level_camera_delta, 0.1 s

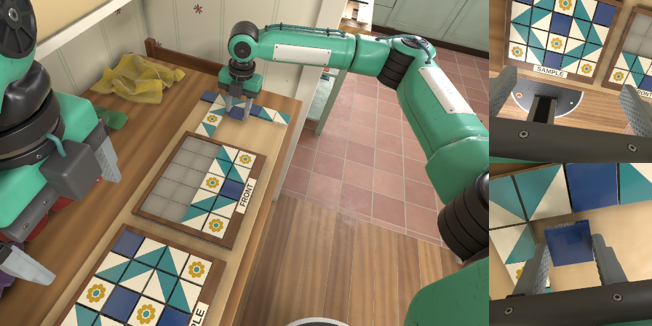R 32 548 634, 0 100 -1, 94 -1 -33, 45. L -148 280 139, 0 100 0, 25 0 97, 110. Base. Camera 1435, 7 78 62, 100 -9 0

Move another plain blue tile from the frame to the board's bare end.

R500513501500500500495 L500500500 B500500500
